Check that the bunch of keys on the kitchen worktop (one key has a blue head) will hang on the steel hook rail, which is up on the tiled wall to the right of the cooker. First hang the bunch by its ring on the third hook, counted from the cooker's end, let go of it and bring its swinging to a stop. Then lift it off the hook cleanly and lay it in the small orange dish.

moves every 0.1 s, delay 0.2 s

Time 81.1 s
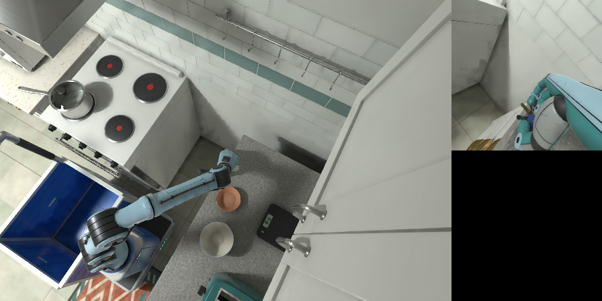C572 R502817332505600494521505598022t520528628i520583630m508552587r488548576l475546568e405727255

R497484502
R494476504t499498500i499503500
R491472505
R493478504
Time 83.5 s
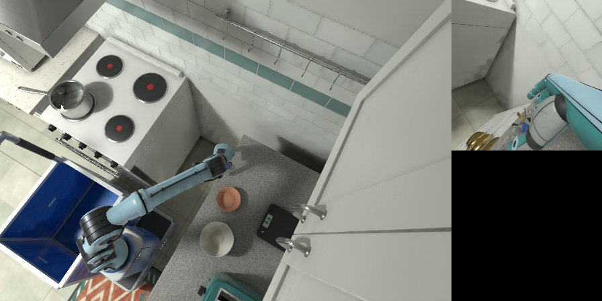C572 R497806335511598483513516598065t518498648i518611650m508552588r488548578l475546571e401725256

R489499508481487491500t500511500i500490500
R490500508481487492500t500511500i500489500
R490501507481487492500t500510500i500489500
R491502507481487492500t500510500i500489500
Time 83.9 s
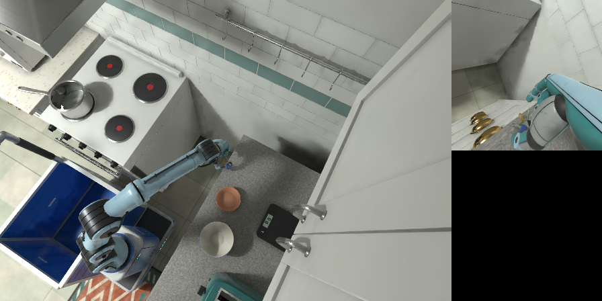C572 R494805337525590465502535593047t518511648i518600649m508552588r488548578l475546571e399726261

R490504506481487492500t500509500i500489500
R491504506481487492500t500509500i500489500
R491504505481488491500t500510500i500495500
R492505505481488491500t500508500i500494500
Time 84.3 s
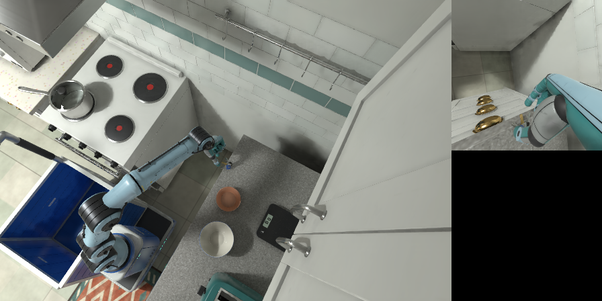C572 R492806338539578452493555583028t518523648i518587649m508552588r488548578l475546571e397727267

R492506505481487491500t500501499i500495499l500501500
R493507504481487492500t500504499i500490499m500500497r500500497l500501498
R494508503481487492500t500501500i500499500m500500501r499500500l500500501
R494509502482487492500t500503500i500498500m499500500l501500500
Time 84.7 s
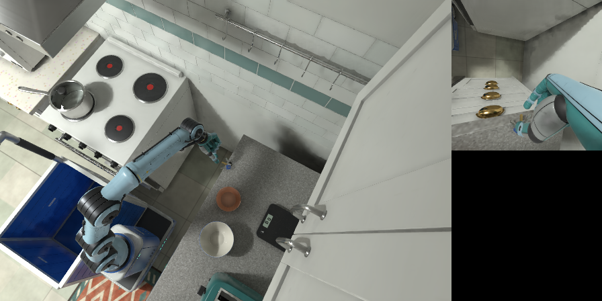C572 R490807339554562444488572568017t518530648i518579649m508552588r488548578l475546570e395729272

R495510502482487492500t500500501i500503500m500500502r500500502l500500501
R496509501481487492500
R497510501481487491500
R498510500481487491500
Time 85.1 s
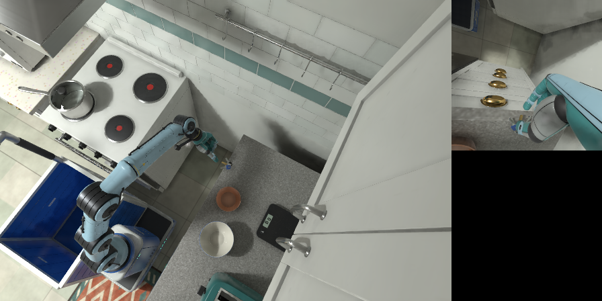C572 R489809340568545442487586550014t518532648i518577649m507551588r488548578l475547571e393730277

R498511500481487491500
R499511499481487492500
R500511498481487492500
R502511497482488492500
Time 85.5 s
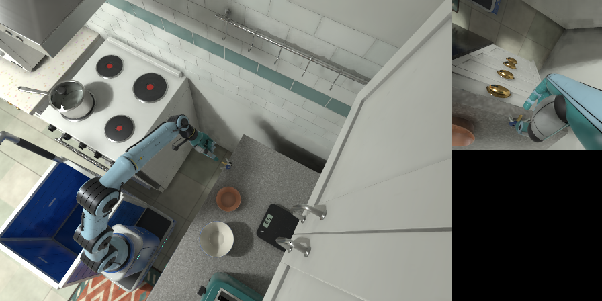C572 R489811340580525445490595529015t518532648i518578649m508552588r488548579l474547571e391732281

R504513495483488492500
R506514495485489493500
R505511496489492495500
R503506498
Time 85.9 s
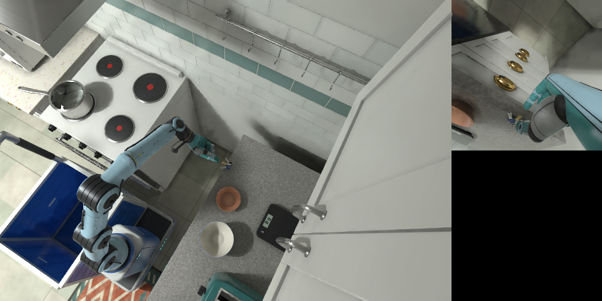C572 R490814339588507454496600508015t518532648i518578649m508552588r488548579l474547571e390733284

hold
hold
hold
R508500497500501500500t500503499
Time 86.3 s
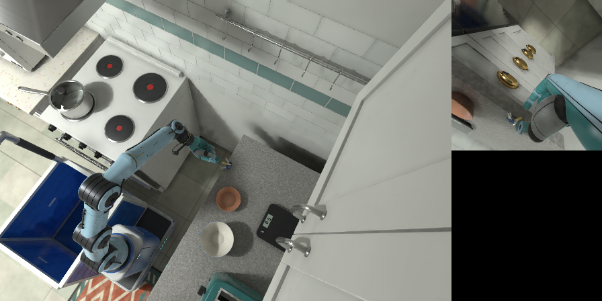C572 R491816339591500458500600500015t518532648i518578649m508552588r488548579l474547571e390734285

R516500494t500504500i500497501
R520500492t500505500
R518500492i500496500
R511500494t500505499i500495499r500500499
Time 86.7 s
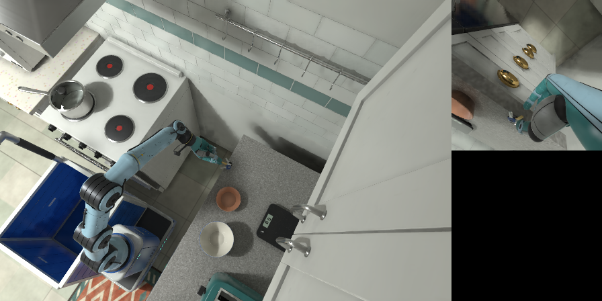C572 R494816338590500457500600500012t518535648i518578650m508552588r488548579l474547571e391735285

Rt500501500i500498500r500499500
R502500499i500499500r500499500
Rt499500500i500499500r500500501
Rt500504500i500495500r500501500
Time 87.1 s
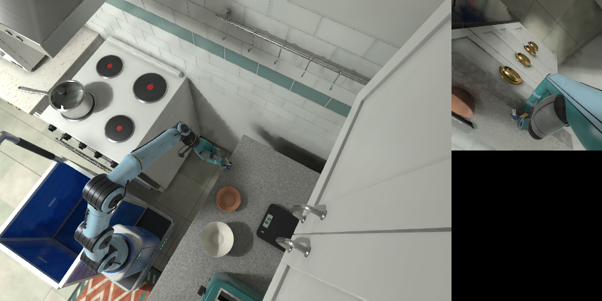C572 R498816336590500457500600500006t518539648i519573649m508552588r488547578l474547571e394735285

Rt500505500i500495500
Rt500505500i500495500
Rt500505500i501494500
Rt500505500i501494500
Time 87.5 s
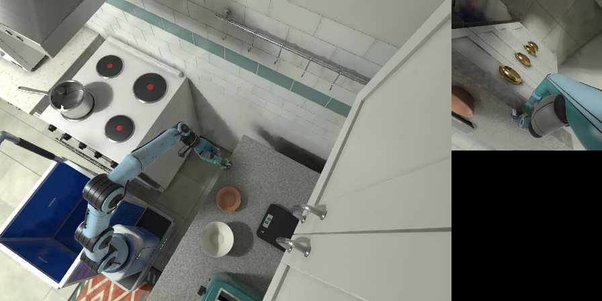C572 R498816336590500457500600500001t518542648i519569650m508552588r488548579l474547571e394735285

Rt500505500i501494500
Rt500505500
Rt500505498i501494498
Rt502515494i503484493m500500497r500500497l501500498
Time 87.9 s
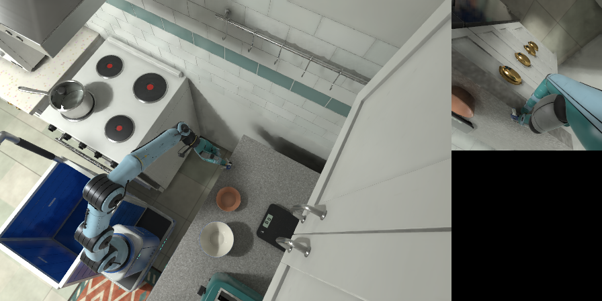C572 R498816336590500457500600500000t518546649i520564650m508552588r488548579l474547571e394735285

Rt503524489i505475488m500500496l501501497
Rt503526489i505474488r500500496
Rm500500496r500500496l501501497
Rm500500496l501501497
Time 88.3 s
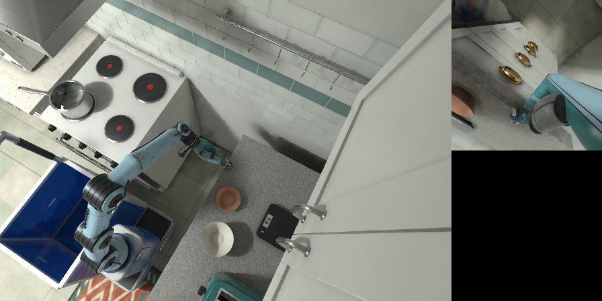C572 R498816336590500457500600500000t518548647i520562649m508552585r488548576l475547568e394735285

Ri505475488m500500496r500500497
Rm500500496r500501497l500500497
hold
Rm500500496r500501497l500500497
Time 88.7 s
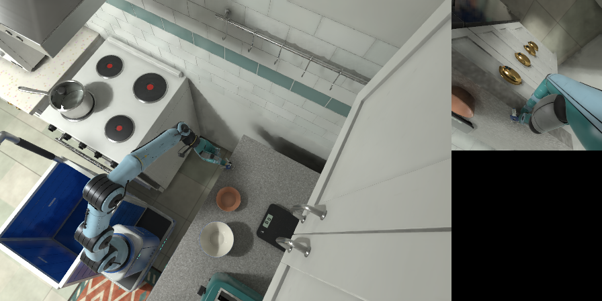C572 R498816336590500457500600500000t518548648i520562649m508552580r489548572l475548565e394735285

hold
R500494500501500499500m500501497r499501497l500501498
R500485500502498498500
R500471499505495496500
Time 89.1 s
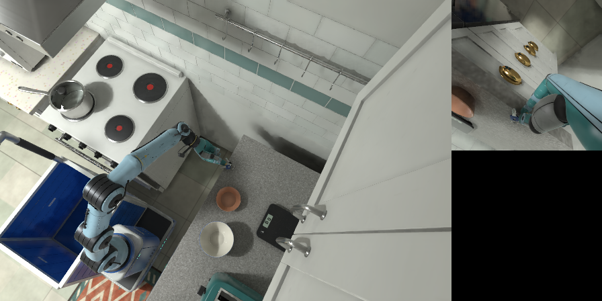C572 R498816336590500457500600500000t518548648i520561649m508552576r489549569l475548562e394735285

R501459498508490494500m500501499r500502499l500501499
R501459497509489493500
R501472498
hold
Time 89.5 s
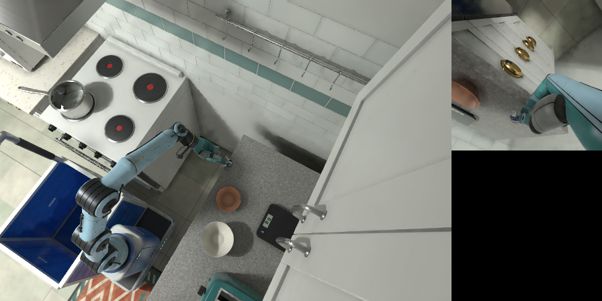C572 R499807336593498463504600506000t518548648i520561649m508553575r488551567l474550561e391732280

hold
R500499500500499500500
hold
hold
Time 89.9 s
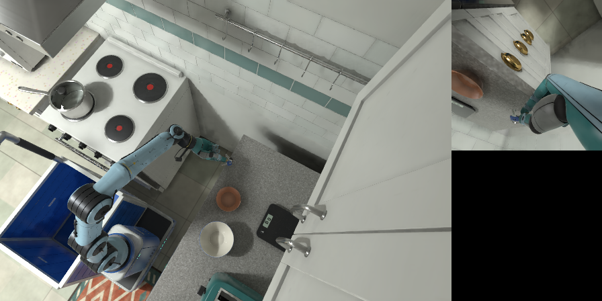C572 R499802336595497468507599511000t518548648i520561649m508554574r488551567l474550560e387728274

R502480499504494497500
R505460498508488493500
R507442497512484490500
R509437497512482490500
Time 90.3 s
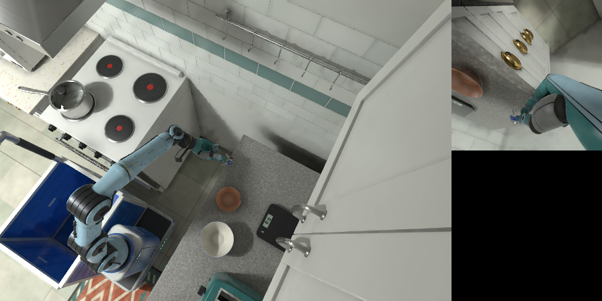C572 R499800336596496471508599513000t518548648i520561649m508554574r488551567l474550560e387727273

R510435498512482489500
R512433499511481489500
R514433500511481489500
R516433501510481489500
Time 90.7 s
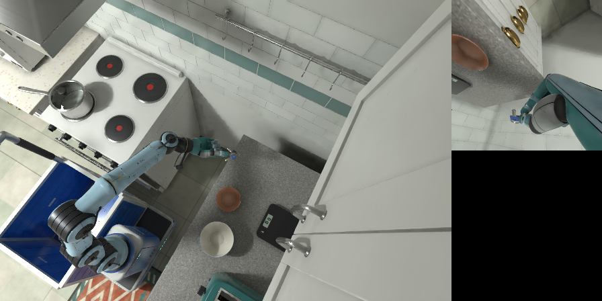C572 R503779336599488489515595528000t518548648i520561649m508554574r488551567l474550560e379720259

R517433502509482488500
R518433503507482488500
R519433505506482488500t505525489
R521434506504482488500
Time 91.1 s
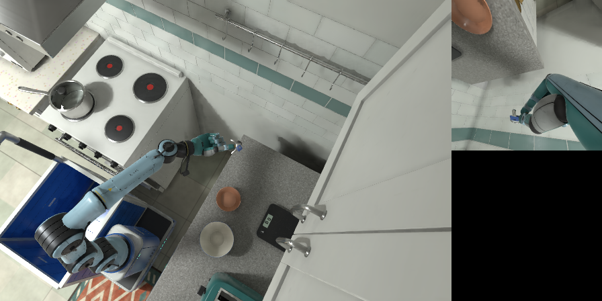C572 R508756338597476507519588543000t518548648i520561649m508554574r488551567l474550560e374716249

R522434508503482488500
R523435510501481488500
R523435513500480488500
R524436515498480488500
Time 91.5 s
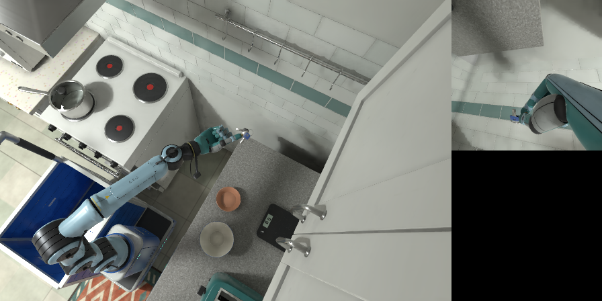C572 R514734341590463524521583551000t518548647i520561649m508554574r488551567l474550560e373716244

R525436518496480488500
R525438521494480488500
R525442525493480488500
R523447528491480488500
